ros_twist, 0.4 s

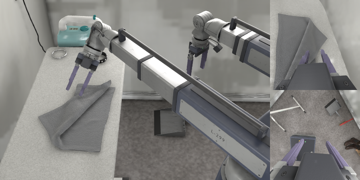R 518 -203 895, 0 0 -100, 0 -100 0, 80. L 716 273 951, -5 64 -76, 75 53 40, 40. Camera -88 698 1760, 54 -49 -68, -68 -73 -1

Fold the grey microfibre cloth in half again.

right_twist: {linear: {x: 0.000, y: 0.000, z: 0.000}, angular: {x: 0.00, y: 0.00, z: 0.00}}
right_gripper: {position: 0.080}
left_twist: {linear: {x: 0.030, y: 0.209, z: -0.036}, angular: {x: -0.26, y: 0.15, z: -0.23}}
left_gripper: {position: 0.040}
